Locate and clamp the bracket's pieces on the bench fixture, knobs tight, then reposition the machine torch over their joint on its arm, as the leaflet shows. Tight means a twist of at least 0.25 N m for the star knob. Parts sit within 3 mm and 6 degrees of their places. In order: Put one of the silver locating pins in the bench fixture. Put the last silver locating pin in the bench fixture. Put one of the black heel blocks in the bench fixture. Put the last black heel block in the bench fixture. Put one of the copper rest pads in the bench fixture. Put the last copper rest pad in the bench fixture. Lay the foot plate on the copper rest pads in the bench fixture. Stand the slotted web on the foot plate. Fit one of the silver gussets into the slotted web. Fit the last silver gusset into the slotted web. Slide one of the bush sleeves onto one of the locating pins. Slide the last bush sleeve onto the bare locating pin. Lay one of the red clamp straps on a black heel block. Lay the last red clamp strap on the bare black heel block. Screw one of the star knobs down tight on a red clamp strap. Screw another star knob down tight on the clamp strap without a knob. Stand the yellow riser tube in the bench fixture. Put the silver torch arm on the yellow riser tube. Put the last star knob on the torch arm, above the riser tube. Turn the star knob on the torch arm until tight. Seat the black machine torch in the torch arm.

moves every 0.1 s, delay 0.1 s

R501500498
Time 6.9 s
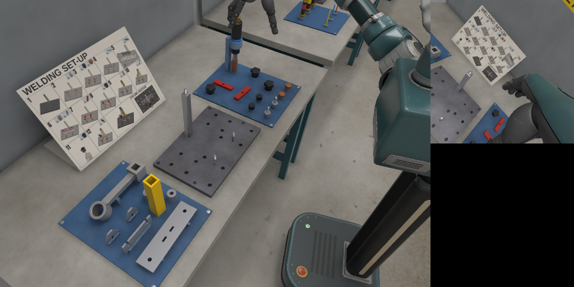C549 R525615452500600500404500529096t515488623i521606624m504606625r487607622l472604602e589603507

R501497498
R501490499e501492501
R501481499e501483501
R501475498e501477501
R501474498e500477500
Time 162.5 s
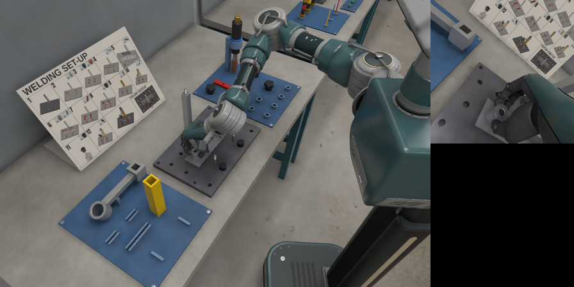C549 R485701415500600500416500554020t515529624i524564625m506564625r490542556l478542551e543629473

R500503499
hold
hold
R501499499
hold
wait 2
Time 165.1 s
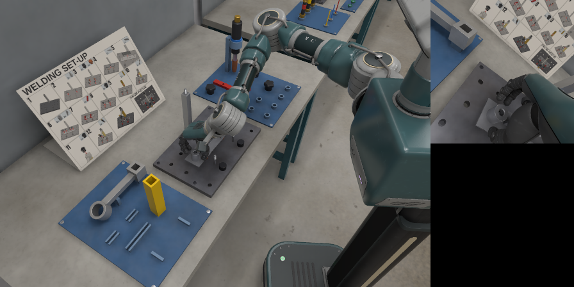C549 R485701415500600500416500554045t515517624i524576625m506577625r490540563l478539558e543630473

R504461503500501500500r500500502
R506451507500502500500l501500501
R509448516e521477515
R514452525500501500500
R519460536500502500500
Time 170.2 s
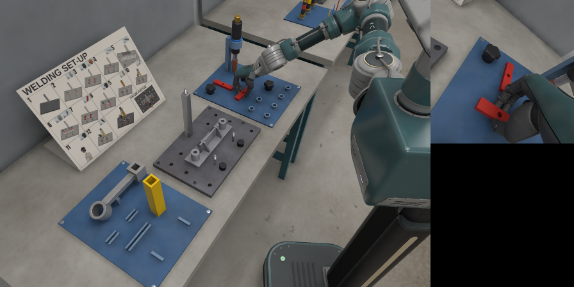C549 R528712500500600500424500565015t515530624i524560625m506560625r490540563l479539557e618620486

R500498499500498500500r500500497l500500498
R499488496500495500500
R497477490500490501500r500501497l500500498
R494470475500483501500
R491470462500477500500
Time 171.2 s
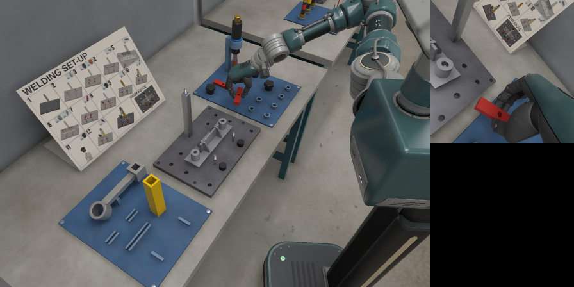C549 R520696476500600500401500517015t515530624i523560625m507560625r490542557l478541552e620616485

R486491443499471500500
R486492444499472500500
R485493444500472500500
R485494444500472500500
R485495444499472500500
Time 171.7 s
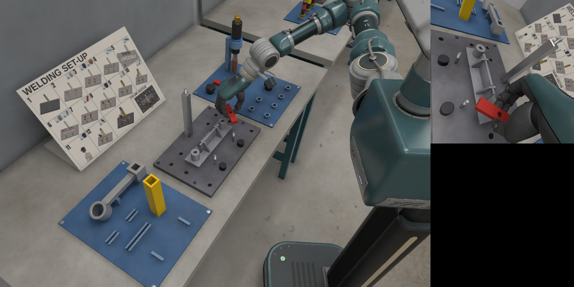C549 R512691447500600500406500466015t515530624i523560625m507560625r490542556l478542551e606618488

R485496444499472500500
R485499445500473500500e449513499
R484504449500474500500e446512494
R485509457500477500500e452511492
R490513473500484500500e468510493
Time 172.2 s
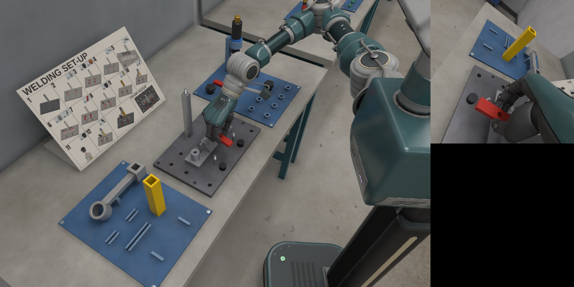C549 R503690419500600500434500425015t515530624i523560625m507560625r490542556l478542551e580626488

R496513487500491501500
R500509496
R502506498
R501503499
R501501500
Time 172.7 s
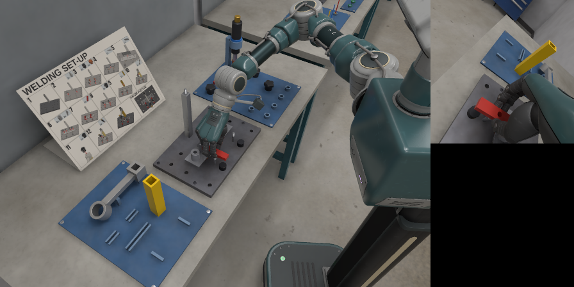C549 R500696412500600500447500415015t515530624i523560625m507560625r490542556l478542551e571629486

R501500500
hold
hold
Rt501520494i499490497m499490496r500501500
R500499498499501500500
R500499498499501501500
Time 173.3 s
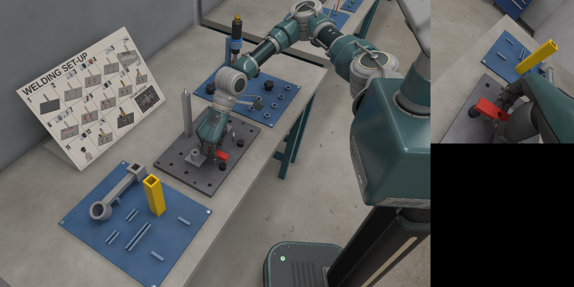C549 R500697412500600500446500416015t515530624i523560625m507560625r490542556l478542551e571629486

R500501498499501502500
R501503499
R501504500
R501503500
R501503499
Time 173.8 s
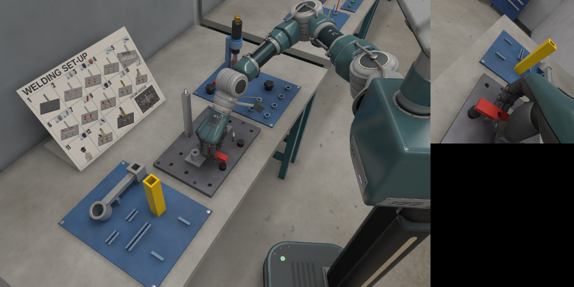C549 R500698412498600499445498416015t515530624i524560626m506560625r490543556l478542551e571630486

R501503499
R501503499
R501503498
R501504498
R501505498
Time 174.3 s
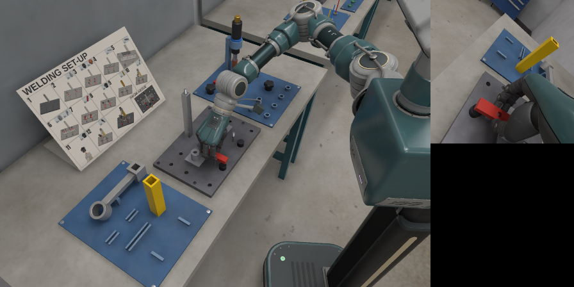C549 R500700412498600499445498416015t515530624i524560626m506560625r490543556l478542551e571630486

R501505498
R501505498
R501505498
R501505499
R501505499
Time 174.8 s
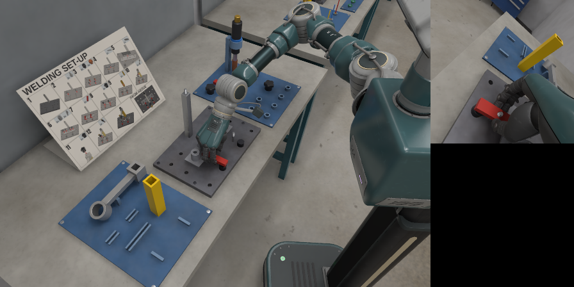C549 R500703412498600499445498416015t515530624i524560626m506560625r490543556l478542551e570631486

R501505499
R501503499
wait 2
R501501499t502513496i499494498m500493497
Rt500503499i500498499m500498499
Rt500499500i500501500m500501500
Rt500499500i500502500m500502500
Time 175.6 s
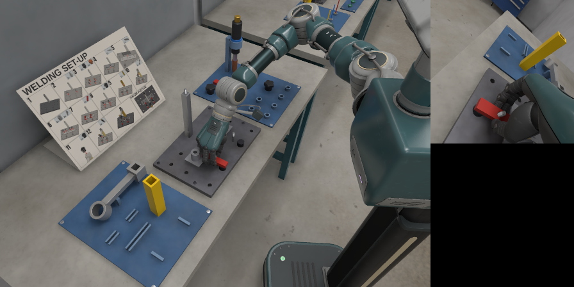C549 R500705412498600499445498416016t515529624i524560625m507561625r490543556l478542551e570632486

Rt500498500i500502500m500502500
Rt500498500i500503500m500502500
Rt500494500i500508500m500507500r500499502l500499501
Rt500492500i500511500m500510500r500500504l501497503
Rt501494500r500499504l500499504
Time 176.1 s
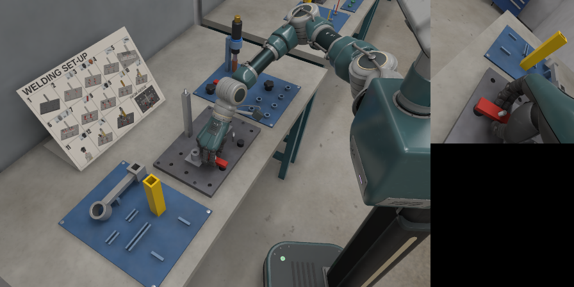C549 R500706412498600499445498416027t514525624i524567626m507567626r490542557l478541551e570632486

Rr500497504l500499503
Ri499501500r500498504l500501504
Rr500498504l501499504
R501497499r500500502l501499504
R501489500500502500500r500500502
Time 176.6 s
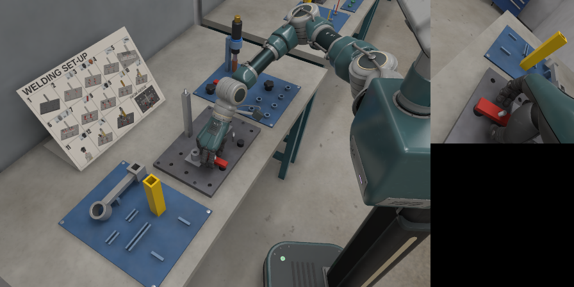C549 R500706412498600499445498416038t515520624i523573626m507573626r490540564l478539558e570632486

R500480502500506500500
R501473506500516500500r500500502
R502471513500525499500
R503474523500530499500
R503480531500532500500
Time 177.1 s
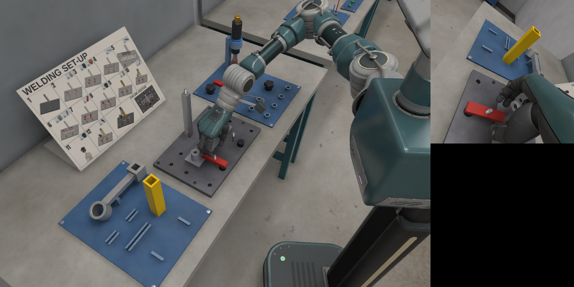C549 R500694417499600499425498433038t515520624i523573626m507573626r490540566l479539559e576628487

R503487536500533500500
R503491537500533499500
R503495538500533499500
R503497538500533500500
R504498537500533500500
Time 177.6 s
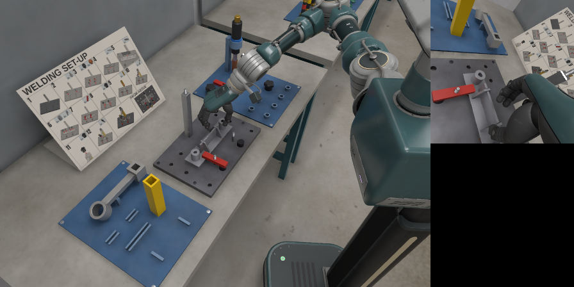C549 R502689436499600499401499486038t515520624i523573626m507573626r490540566l479539559e590623489

R506499536500533499500
R506501537500532499500
R505502539500532500500
R504502539500533500500
R504502537500533499500
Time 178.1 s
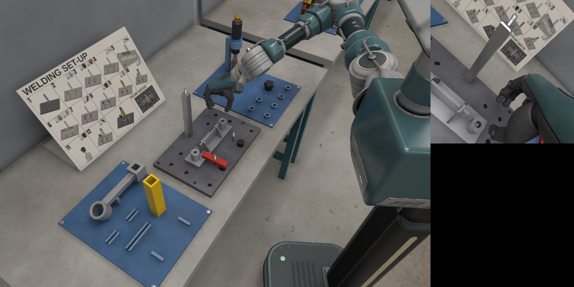C549 R504689457499600499410499544038t515520624i523573626m507573626r490540566l479539559e596621489

R504503536501533499500
R505504537501532499500
R505506538500532500500
R505507538500533500500
R504508538501533499500
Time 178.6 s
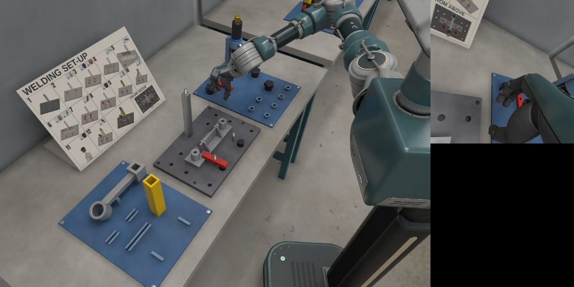C549 R506692477499600499450500587038t515520624i523573626m507573626r490540566l479539559e593622490

R504509538501532499500
R504511537500532500500
R504512536500533500500e481505499
R504514536501533499500e478506498
R504514536501532499500e478507497
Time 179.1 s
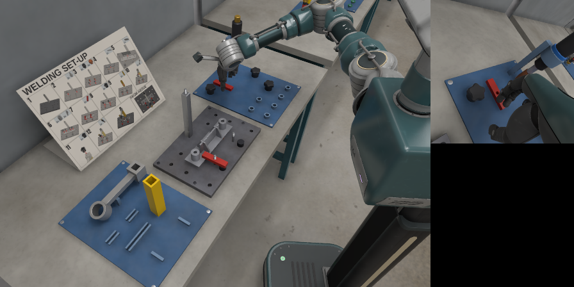C549 R508697497499600499507501600038t515520624i523573626m507573626r490540566l479539559e586625489

R504515535501531500500e477509496
R503515531501529500500e477509495
R502515520500522500500
R502512510500514500500
R502506504501507500500
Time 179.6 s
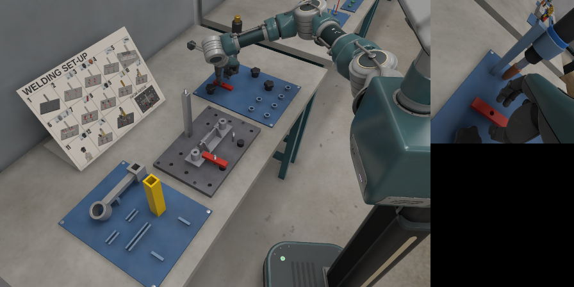C549 R509706512500600499553500585038t515520624i523573626m507573626r490540566l479539559e575629487

hold
hold
R500506498
R499512499
R499512500
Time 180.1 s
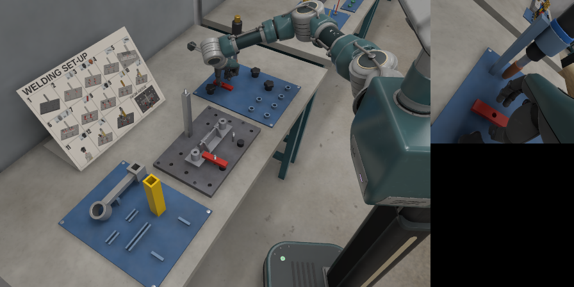C549 R509709513500600500556500583038t515520624i523573626m507573626r490540566l479539559e573630487

R500507500
R501504499
R502502499
hold
Rt500501500
hold
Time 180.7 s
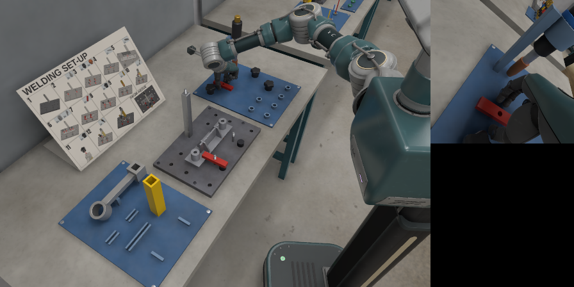C549 R509712513500600500556500583038t515520624i523573626m507573625r490540566l479539559e572632486

Rt499501500
Rt499503500i500497500m500497500
R501499499t500505500i500495500m500495500
Rt500505500i500494500m500495500
Rt500505500i500494500m500495500
Rt500505500i500494500m500495500
Rt500505500i500494500m500495500
Rt500505500i500494500m500495500
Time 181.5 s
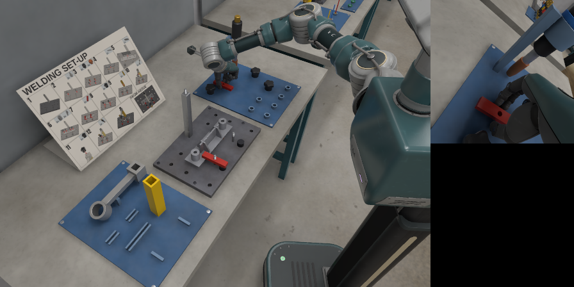C549 R509712513500600500556500583025t515526625i523565626m507566625r490540566l479539559e572632486

R501499499t500505500i500496500m500495500
Rt500505500i500500499m500494500
R501499499t500505499i500496499m500498499
Rt501512496i499493498m499495497r500501498l500501498
Rt501519493i499489497m499492495r500500497l501500497
Rt502521492i498489496m499491495r500500497l501500497
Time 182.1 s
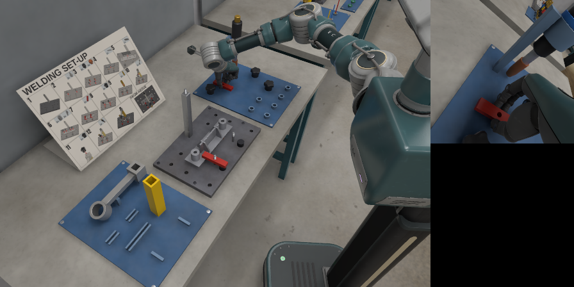C549 R509712513500600500556500583016t515530625i524560626m506561625r490540565l479539558e572632486

Rt502521493i498489496m499490496r500500497l501500497
Rr500500497
R501497499r500500497l500500498
R501491499500496500500r500500497l500500498
R500484497500490500500
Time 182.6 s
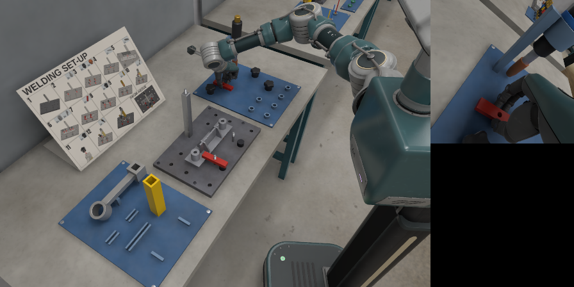C549 R509712513500600500556500583015t515530624i524560625m506560625r490540561l479539555e572632486

R500477494500480500500m500491496r500501497l500501498
R500473489500473500500
R502472484500469500500
R503475480499468500500r500501499l500501499
R503479477499468500500
